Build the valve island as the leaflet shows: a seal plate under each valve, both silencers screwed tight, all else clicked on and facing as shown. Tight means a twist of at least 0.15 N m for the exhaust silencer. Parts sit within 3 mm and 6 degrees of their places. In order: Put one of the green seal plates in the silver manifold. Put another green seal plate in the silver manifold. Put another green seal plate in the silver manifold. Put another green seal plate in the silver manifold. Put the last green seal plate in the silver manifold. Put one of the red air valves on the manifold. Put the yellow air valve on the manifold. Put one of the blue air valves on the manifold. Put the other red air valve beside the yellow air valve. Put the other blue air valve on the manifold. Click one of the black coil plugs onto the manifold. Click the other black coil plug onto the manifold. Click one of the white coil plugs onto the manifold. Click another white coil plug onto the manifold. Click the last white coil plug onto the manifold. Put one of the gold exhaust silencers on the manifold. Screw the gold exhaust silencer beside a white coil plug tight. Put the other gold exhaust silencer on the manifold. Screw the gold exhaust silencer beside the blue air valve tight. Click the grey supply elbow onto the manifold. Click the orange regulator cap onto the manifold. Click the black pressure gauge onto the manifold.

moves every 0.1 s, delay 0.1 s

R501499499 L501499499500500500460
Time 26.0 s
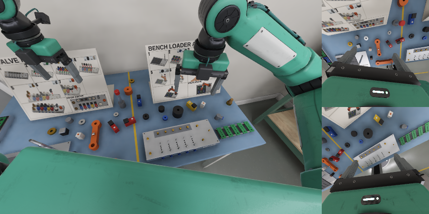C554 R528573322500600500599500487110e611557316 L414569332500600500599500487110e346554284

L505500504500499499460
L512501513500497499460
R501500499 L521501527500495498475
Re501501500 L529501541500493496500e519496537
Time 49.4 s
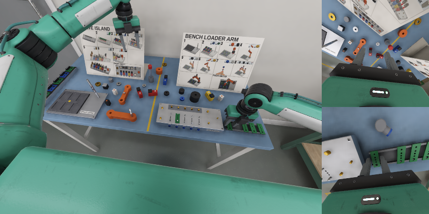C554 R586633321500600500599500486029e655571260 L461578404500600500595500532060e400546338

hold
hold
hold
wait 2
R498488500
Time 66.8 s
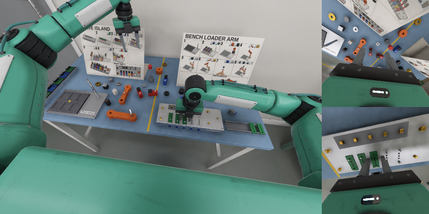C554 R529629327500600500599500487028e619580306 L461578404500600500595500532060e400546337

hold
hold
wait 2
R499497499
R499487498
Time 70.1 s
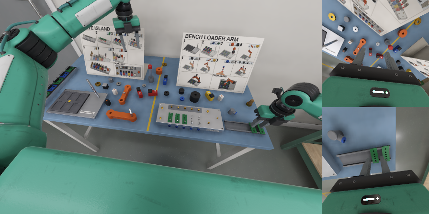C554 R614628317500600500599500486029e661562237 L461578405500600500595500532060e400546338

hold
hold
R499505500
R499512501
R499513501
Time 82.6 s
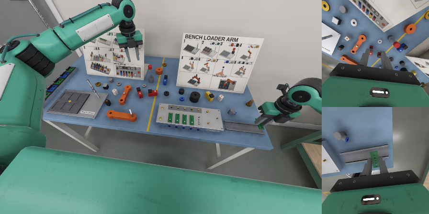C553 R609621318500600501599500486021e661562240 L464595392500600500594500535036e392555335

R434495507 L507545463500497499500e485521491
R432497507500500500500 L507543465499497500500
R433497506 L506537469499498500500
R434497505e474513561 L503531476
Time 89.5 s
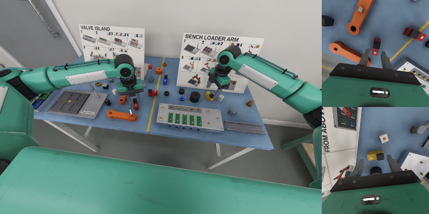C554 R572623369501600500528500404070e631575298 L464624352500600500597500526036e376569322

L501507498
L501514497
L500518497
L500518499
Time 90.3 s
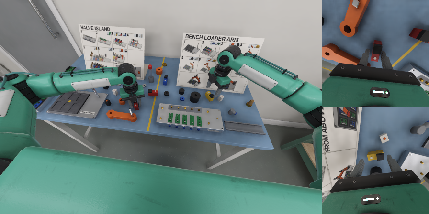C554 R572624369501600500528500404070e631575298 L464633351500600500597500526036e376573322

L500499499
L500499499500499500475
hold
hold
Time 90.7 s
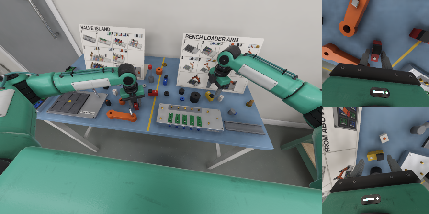C554 R572624369501600500528500404070e631575298 L464633351500600500596500526022e376573322

hold
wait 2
L499490499
L500479498500501500500
L508469495501502500500
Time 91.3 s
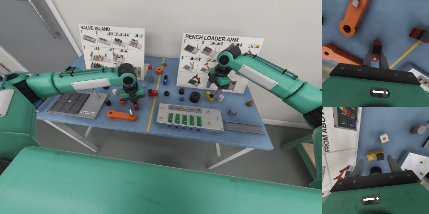C554 R572624369501600500528500404070e631575298 L464631351500600500596500526022e376571322

L518464490500504500500
L531470484500506500500
L542480480500508500500
L550490478500510500500e544498527
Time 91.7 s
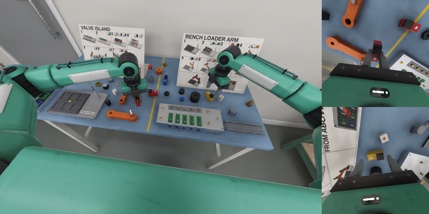C554 R572624369501600500528500404070e631575298 L471619347500600500598500521022e381568326

L554495477500512500500e550499527
L555496476500512500500e555500525
L555495475500511499500
L553495475500511499500
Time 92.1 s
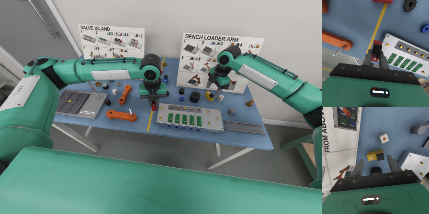C554 R572623369501600500528500404070e631575298 L497616337500600500600500503022e407567340

L549496477500510500500
L541499481500508500500
L531502485500506499500
L518508491500504499500
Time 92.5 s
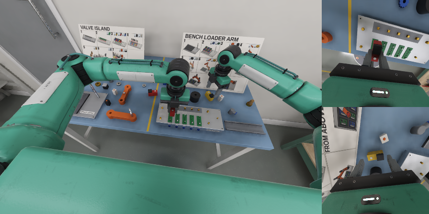C554 R572623369501600500528500404070e631575298 L516615328499600500599501489022e427568344

L507513495
L502513498
L500508499
L499504499
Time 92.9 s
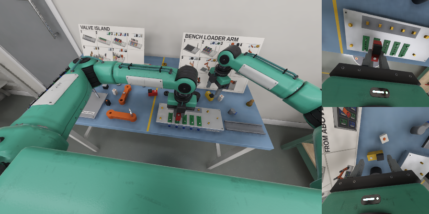C554 R572623369501600500528500404070e631575298 L520620326500600500599500487022e429571344

hold
R499499499
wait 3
L498499500
hold
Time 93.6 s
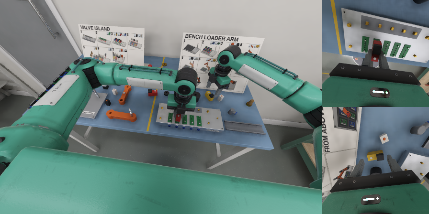C554 R572623369501600500528500404070e631575298 L520621326500600500599500487022e429572344

hold
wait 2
L499500499
hold
hold
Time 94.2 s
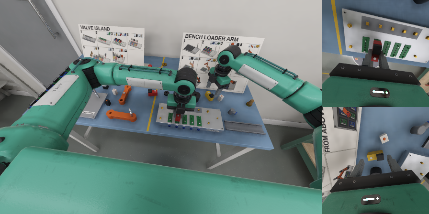C554 R572623369501600500528500404070e631575298 L520621326500600500599500487022e429572344

hold
L500499499500501500500
L500500498
L500502498
L499504498
L499504499
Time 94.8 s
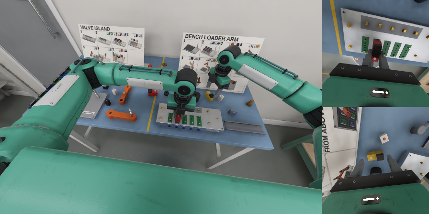C554 R572623369501600500528500404070e631575298 L520622326500600500599500486022e429572343

L499505498
L499506498
L499507498
L499507498
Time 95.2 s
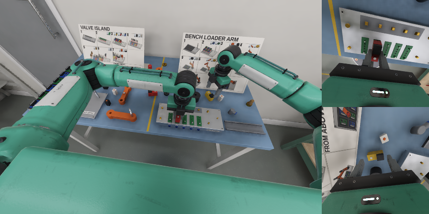C554 R572623369501600500528500404070e631575298 L520624326500600500599500486022e429573343

L499509498
L499510498
L499499499500500500500
hold
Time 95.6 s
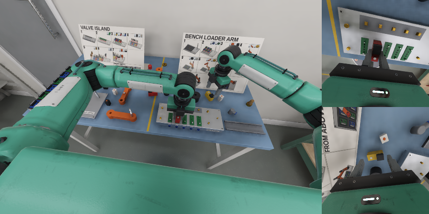C554 R572623369501600500528500404070e631575298 L520625327500600500599500486022e429574343

hold
hold
hold
hold
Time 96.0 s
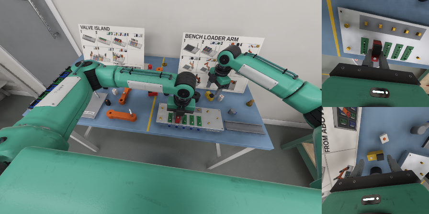C554 R572623369501600500528500404070e631575298 L520625326500600500599500486022e429574343

L499498498500501500500
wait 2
R499507498 L499498498500501500514
R499515498 L499498498500501500505
R499520498
R498519499 L499498499
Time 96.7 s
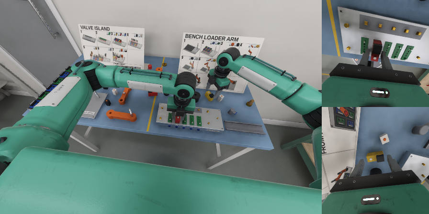C554 R572628369501600500528500404070e631577297 L520624326500600500599500485026e429574343

R499515500 L499498500
R499508499500500500475 L499497500
R499503499 L499490499
L499482499
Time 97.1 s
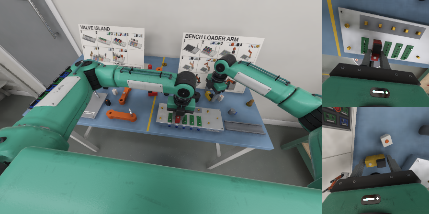C554 R572633369500600500528500404056e630580297 L520623326500600500599500485027e429573343

L499479499
L500481499
L500485499
L499491500
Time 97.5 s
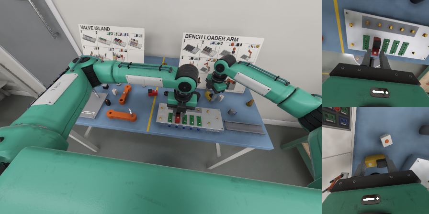C554 R572633369501600500528500404056e630580297 L520615326500600500599500485027e430569344

L499496500
hold
L499499499
hold
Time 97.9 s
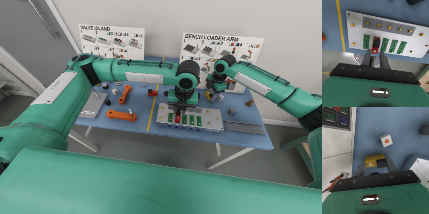C554 R572633369501600500528500404056e630580297 L520614326500600500599500485027e430568344

R499498499 L499499500500500500540
R499490500 L498497506500503500540
R499478499500497500500 L497494514500508500532
R494466492500487500500 L495495528500517499500
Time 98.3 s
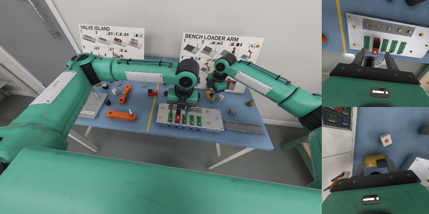C554 R572629369500600500530500404056e630578297 L519613329500600500598500480071e429567344

R488463484500476500500e504483501 L493499541500526499500
R483472478500464500500e503486501 L489502552500532500500
R480486474500455500500e502492500 L488503559501536500500
R478494471500451500500e501496500 L489504562501538500500
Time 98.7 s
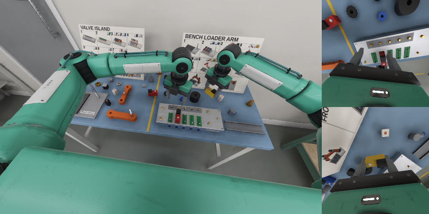C554 R566618361500600501572500430056e633573297 L516614350500600499579500439071e424565344

R478496471500450500500e499499501 L490504562501538500500
R478496471500450500500e498499502 L489504562500538500500
R478496472499450500500e498497503 L488503563501538500500
R478495472499450500500e497496504 L489502562501538499500
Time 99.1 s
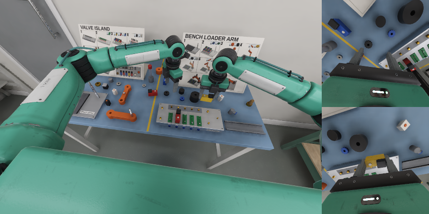C554 R556617349500600501600500497056e633571297 L511615377500600499535499406071e425563344

R478495472500450500500 L490502560501537500500
R478496471500450500500 L491503551501532500500
R479496471500450500500 L492504540501525500500
R478496471500450500500 L494510525501516500500
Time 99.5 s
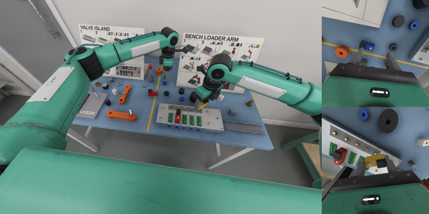C554 R547616337500600501575500566056e631571298 L507617400500600499489499401071e432562345

R478496472500452500500e491496509 L498516512501508500500
R481498476500459500500 L499516503501503500500
R485500481500468500500 L500509500
R489507488499479500500 L500503499
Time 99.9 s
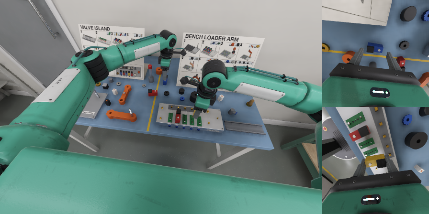C554 R540615327499600501524499597056e629570301 L507623403500600499481499402071e434565345

R494514494499489500500
R498514497500496500500
R499509498
R499504499
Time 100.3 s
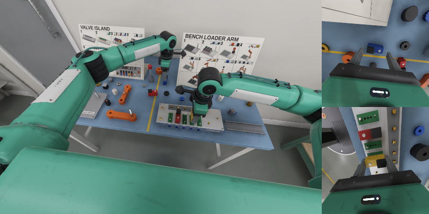C554 R538621325499600500514500599056e628573301 L507623403500600499481499402071e434565345

hold
R500499499
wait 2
R499500499
R499502500
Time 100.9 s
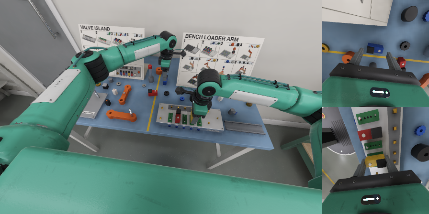C554 R538621325499600500514500599056e628573301 L507623403500600499481499402071e434565345

R499504500
R500504499
R500504499
R500505500
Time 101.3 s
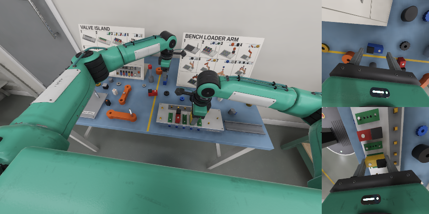C554 R538623325499600500514500599056e628574301 L507623403500600499481499402071e434565345

R500506499
R500507499
R499508499
R499510499
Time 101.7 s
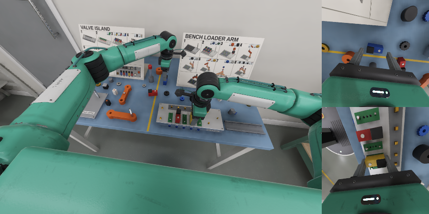C554 R538625326499600500514500599056e628575301 L507623403500600499481499402071e435565345

R500509499
R500499499
hold
hold
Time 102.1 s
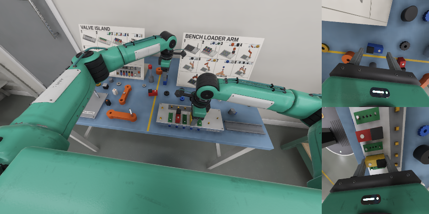C554 R538625325499600500514500599056e628575301 L507623403500600499481499402071e435565345

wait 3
R500498499
R500497499
hold
hold
R500499499
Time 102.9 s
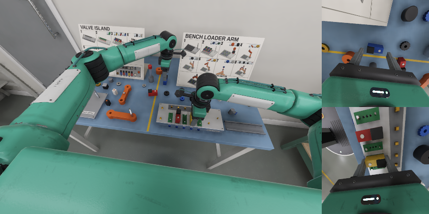C554 R538625325499600500514500599056e628575301 L507623403500600499481499402071e434565345

hold
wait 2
R500498499500500500514 L500508499
R500498499500500500505 L499516499
R500498499 L499520499
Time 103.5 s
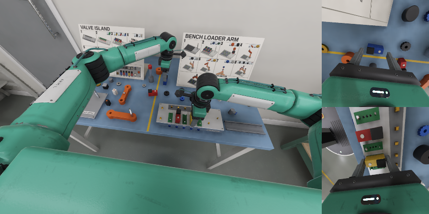C554 R538625325499600500514500599064e628575301 L507627403500600499481499402071e435567344

R500498499 L499519500
L499514499
R499497499 L499508499500500500475
R499491499 L499503499
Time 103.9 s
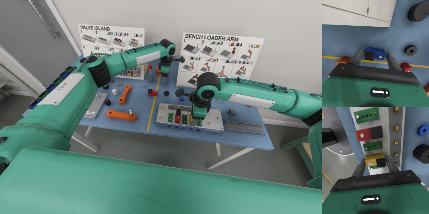C554 R538624325499600500514500599061e628575301 L507633403500600499481499402071e435570344

R499483499
R499480499
R499481500
R499485500
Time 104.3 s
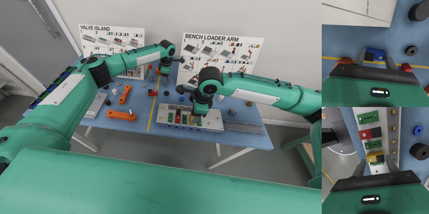C554 R538617326499600500514500599061e628571302 L507633404500600499481499402056e435571344

R499491499
R499495499
hold
hold
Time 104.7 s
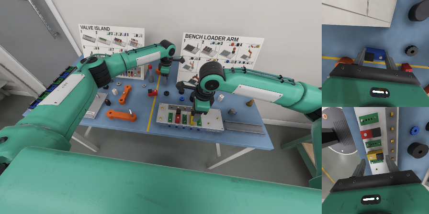C554 R538614326499600500514500599061e627570302 L507633403500600499481499402056e435571344

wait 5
R503497502 L499490499
R509494507 L499479497
R519490514 L500467490
R528488520 L501462480e489482502
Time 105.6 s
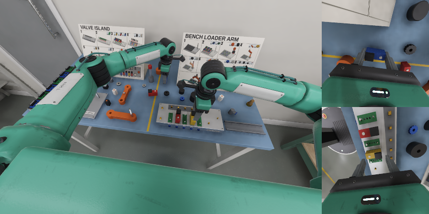C554 R541613328499600500514500599061e630568300 L507628403500600499481499402056e433568344

R537487527 L502468466e482486500
R543486533 L502480453500499500500e479494499
R545485536 L502490444e477501497
R545485536 L503495440499499500500e481503497
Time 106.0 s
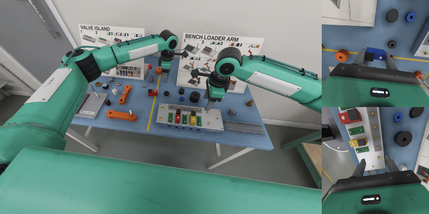C554 R557608341499600500514500599061e638564293 L508617387500600500482500402056e423564344

R545485535 L504496437499499500500e485504497
R543486532 L503496435499499500500e490503498
R536489526 L502496436499498500500
R527494519 L502497438
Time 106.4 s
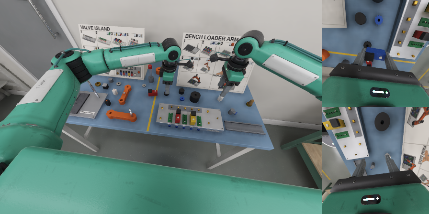C554 R576602355499600500514500599061e641561289 L509615361500600500484500401056e417565343

R516504512 L502497441499499500500
R508512506 L502498444499499500500
R502513502 L502500453
R500508500 L502503465
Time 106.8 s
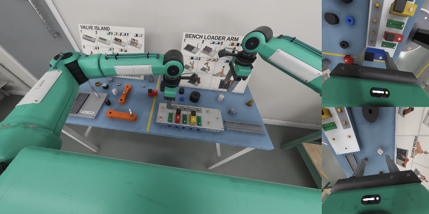C554 R583604360499600500514500599061e641563289 L510614337500600500486500401056e418567343

R499503499 L502510479
L501515489e503508499
L500513495e502506499
L499508498e500504499
